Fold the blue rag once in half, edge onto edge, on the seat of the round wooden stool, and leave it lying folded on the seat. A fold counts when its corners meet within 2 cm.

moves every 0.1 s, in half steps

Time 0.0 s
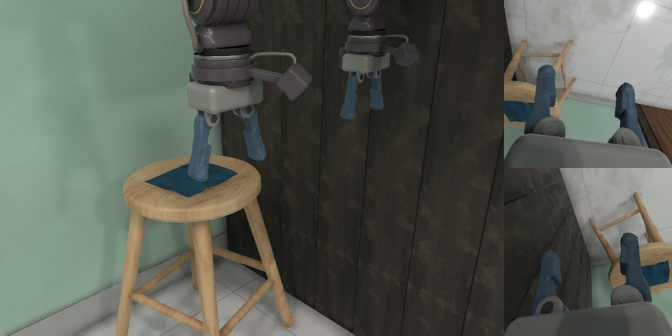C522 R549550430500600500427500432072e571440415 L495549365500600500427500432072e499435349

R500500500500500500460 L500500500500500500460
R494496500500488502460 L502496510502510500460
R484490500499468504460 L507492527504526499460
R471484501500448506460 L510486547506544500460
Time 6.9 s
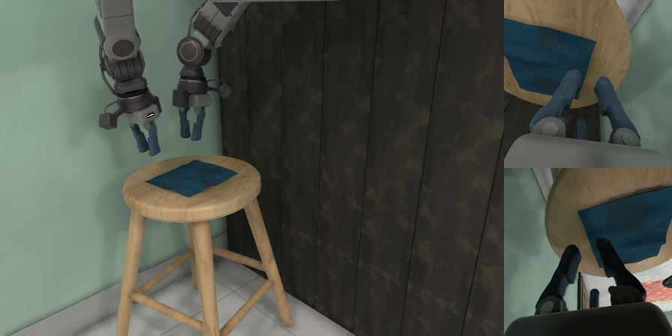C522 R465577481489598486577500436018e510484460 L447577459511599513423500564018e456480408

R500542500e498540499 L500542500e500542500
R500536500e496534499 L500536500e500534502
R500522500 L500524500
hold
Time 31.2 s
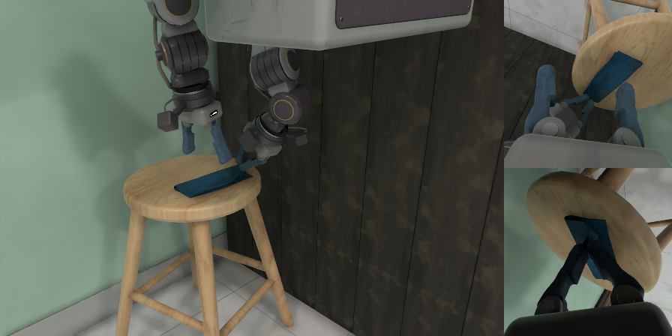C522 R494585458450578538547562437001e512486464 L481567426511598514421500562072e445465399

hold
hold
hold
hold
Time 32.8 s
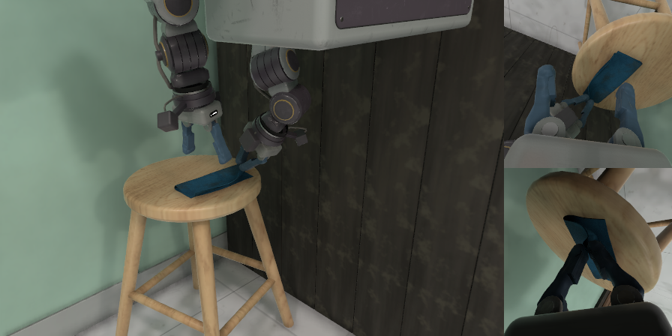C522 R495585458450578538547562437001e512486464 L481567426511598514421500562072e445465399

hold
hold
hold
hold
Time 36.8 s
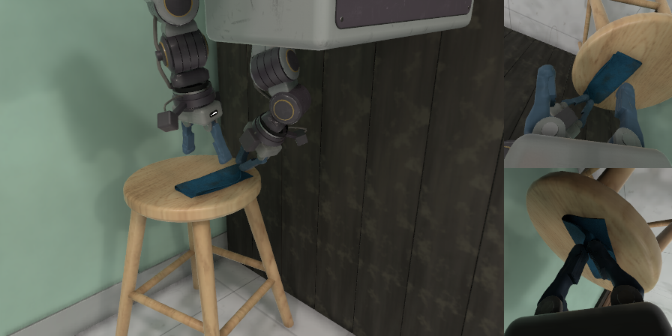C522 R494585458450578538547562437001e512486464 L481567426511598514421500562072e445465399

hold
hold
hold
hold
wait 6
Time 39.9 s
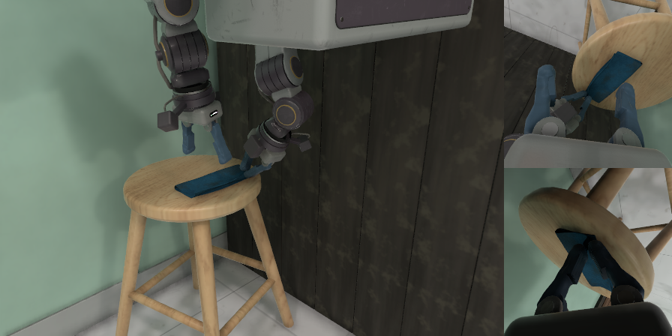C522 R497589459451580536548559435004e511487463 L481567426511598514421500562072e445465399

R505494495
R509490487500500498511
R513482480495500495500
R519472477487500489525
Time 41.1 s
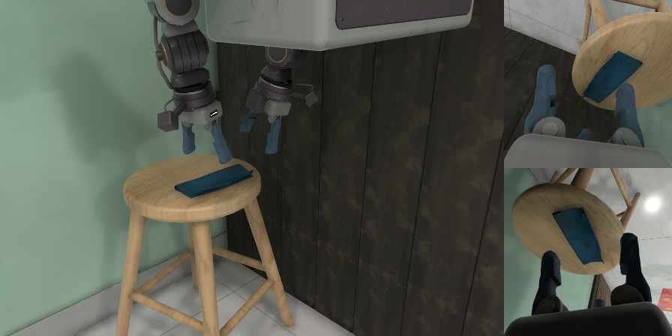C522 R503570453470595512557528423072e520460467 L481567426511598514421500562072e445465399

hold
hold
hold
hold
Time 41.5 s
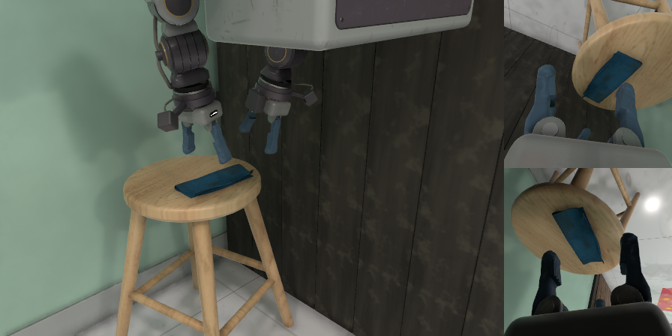C522 R503570453470595512557528423072e520460468 L481567426511598514421500562072e445465399

hold
hold
hold
hold
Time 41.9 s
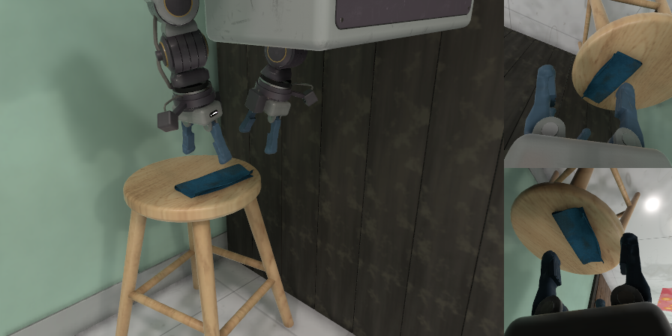C522 R503570453470595512557528423072e520460468 L481567426511598514421500562072e445465399

hold
hold
hold
hold
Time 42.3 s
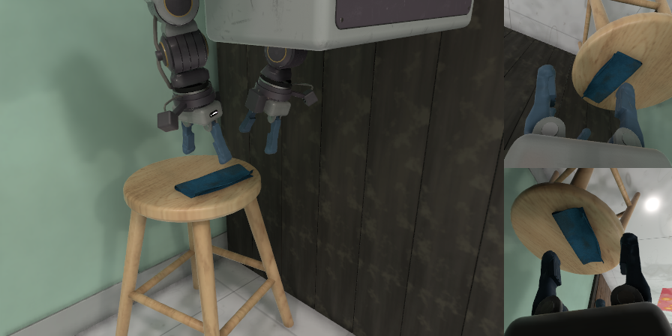C522 R503570453470595512557528423072e520460468 L481567426511598514421500562072e445465399

done
